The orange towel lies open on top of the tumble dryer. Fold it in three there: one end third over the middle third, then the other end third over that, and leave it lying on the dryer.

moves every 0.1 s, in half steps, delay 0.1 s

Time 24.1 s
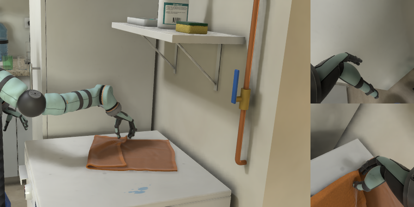C515 R475630613500600500592500540031t513518604i518561605m504561605e401584552 L333659698500600500408500462081t513510603i518411604m503411605e240610676

R511460502
R509436494t500498500i500502500m500502500
R495434466500508500500
R478450437500518500500t500496500i500504500m500503500
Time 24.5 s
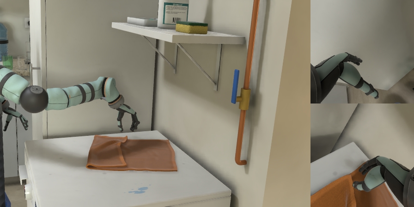C515 R477620612500600500592500539032t513517604i518561605m504562605e402581552 L333659698500600500408500462081t513510603i518411604m503411605e240610676

R463476416500524500500t500496500i500504500m500504500
R454496405500526500500m500503500
R451506401500526500500t500495500i500505500m500505500
R454510405500526500500t500497500i500503500m500502500
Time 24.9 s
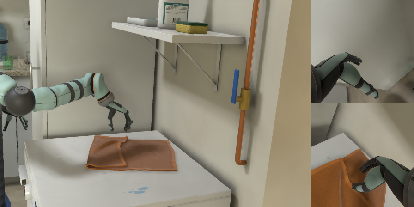C515 R469617593500600500598500521040t513513604i518565605m504566605e397578536 L333659698500600500408500462081t513510603i518411604m503411605e240610676

R457518414499526502500t500494500i500506500m500506500
R464532430499522502500
R476546456
R488552481
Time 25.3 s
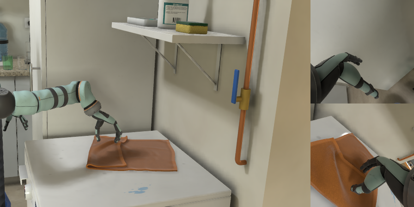C515 R460624576500600500600500505052t513507604i518572605m503572605e385578520 L333659698500600500408500462081t513510603i518411604m503411605e240610676

R497544493
R497530501
R497514501
R497502501
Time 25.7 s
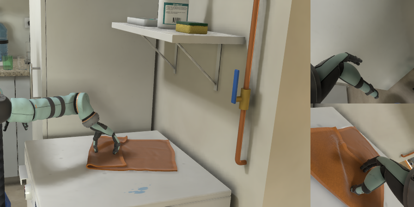C515 R460632575500600500600500505053t513507604i518572605m503572605e384581521 L334659698500600500408500462081t513510603i518411604m503411605e240610676

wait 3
R499498502
Rt500499500
R497500501
R496500500
R490498496
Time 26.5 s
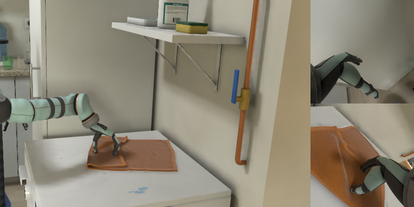C515 R460632575500600500600500505053t512507604i518572605m504572605e383582521 L333659698500600500408500462081t513510603i518411604m503411605e240610676

R481498493m500499500
R470500488
R458500483
R451498481i500499500m500499501
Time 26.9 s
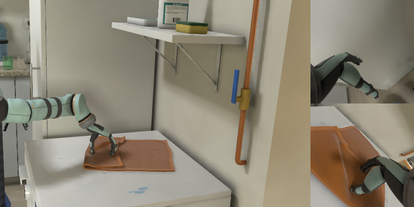C515 R456633573500600500600500505053t513507604i518572605m504572605e381581518 L333659698500600500408500462081t513510603i518411604m503411605e240610676

R446498478
R444500477
R443502478
R445500479
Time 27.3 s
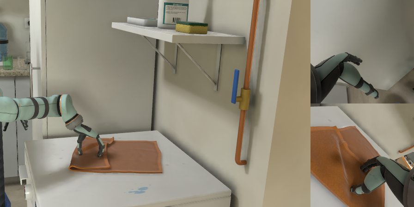C515 R445632568501600500600499505053t513507604i518572605m504572606e374577511 L333659698500600500408500462081t513510603i518411604m503411605e240610676

R447500479
R455502481t500499501
R463502484m500499500
R470502488
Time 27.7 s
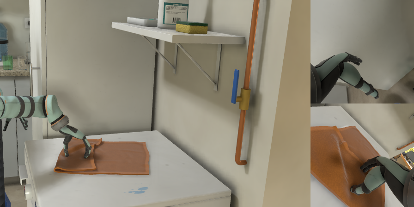C515 R434633564501600500600499505053t513507604i518572605m504572606e367572505 L333659698500600500408500462081t513510603i518411604m503411605e240610676

R478502493
R489502495t500502499i500496500m500498499
Rt500509499i500492500m500496499
Rt501517498i500487499m500493499
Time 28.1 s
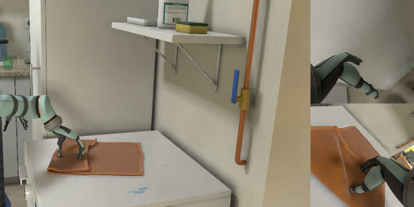C515 R430633562500600500600500505052t513508605i518572605m504572605e364570502 L333659698500600500408500462081t513510603i518411604m503411605e240610676

Ri500488499m500493499
Rt500509499i500492499m500494500
Ri500495499m500494500
Rt499500500i500497500
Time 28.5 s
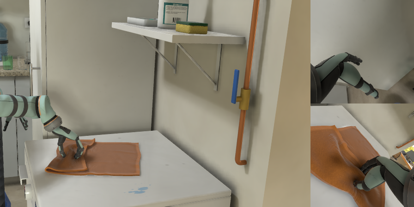C515 R430633562500600500600500505028t514522604i518560605m504564604e364570502 L333659698500600500408500462081t513510603i518411604m503411605e240610676

Rt499498500
Rm500498501
R497500501t500497501
Ri500500501
hold
Ri500499500m500499500
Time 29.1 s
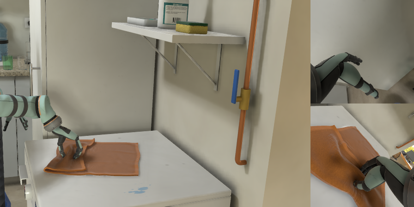C515 R430633562500600500600500505026t513520604i518558605m504560605e364570502 L333659698500600500408500462081t513510603i518411604m503411605e240610676

R499492502t500499500
R499470502t500497500i500501500m500501500
R507448504t500499500i500502500m500501500
R531438522t500499500i500503500
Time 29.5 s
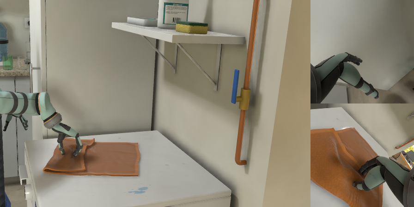C515 R430627562500600500600500505029t513518604i518559605m504560605e365565502 L333659698500600500408500462081t513510603i518411604m503411605e240610676

R558442539499496502500i500502500
R577458551499494502500
R584474558500494500500
R588482560500494500500
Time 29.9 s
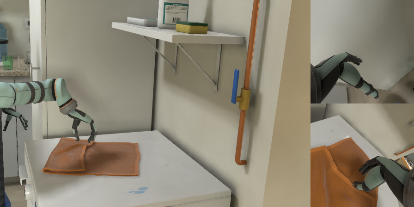C515 R446618572499600500600501508030t513518604i518560605m504560605e378570511 L333659698500600500408500462081t513510603i518411604m503411605e240610676

R586484559499494502500
R585482560499494502500
R586482559500492500500
R584484558501494498500
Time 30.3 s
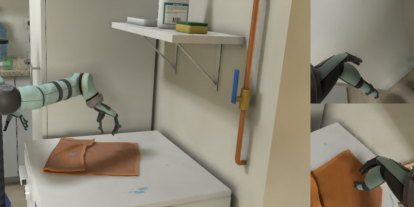C515 R466615585496600499599504513030t513518604i518560605m504560605e393575528 L333659698500600500408500462081t513510603i518411604m503411605e240610676

R583484557501494498500
R574484551500494500500
R563486542498496499500
R551488535499498497500
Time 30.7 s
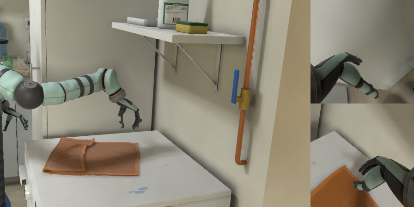C515 R481612596495600499598505517030t513518604i518560605m504560605e402575543 L334659698500600500408500462081t513510603i518411604m503411605e240610676

R536492525501498498500
R519496512
hold
hold
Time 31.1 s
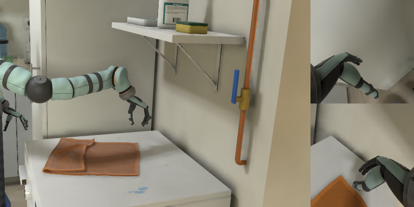C515 R488611600495600499598505518030t513518604i518560605m504560605e406572554 L333659698500600500408500462081t513510603i518411604m503411605e240610676

hold
hold
R493520507
R488544516498500499500
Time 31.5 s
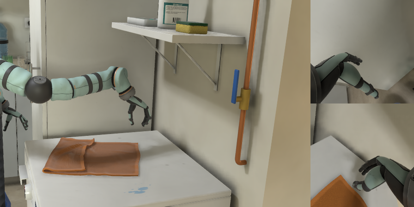C515 R487614601496600499598504518030t513518604i518560605m504560605e406574554 L333659698500600500408500462081t513510603i518411604m503411605e240610676

R486556519
R485562516
R488558511
R494548506
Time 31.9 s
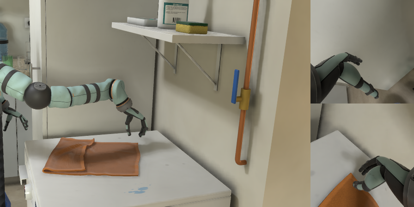C515 R485626604496600499598504518030t513518604i518560605m504560605e404578556 L333659698500600500408500462081t513510603i518411604m503411605e240610676

R496536502
R498522499
R498510499
hold
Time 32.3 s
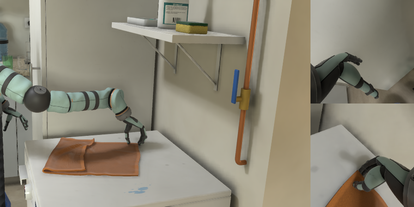C515 R485633604496600499598504518030t513518604i518560605m504560605e403582558 L333659698500600500408500462081t513510603i518411604m503411605e240610676

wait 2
R497500501
R497502501t500502500i500498500m500498500
R494502498t500504500i500496500m500496500
R491504499m500496500
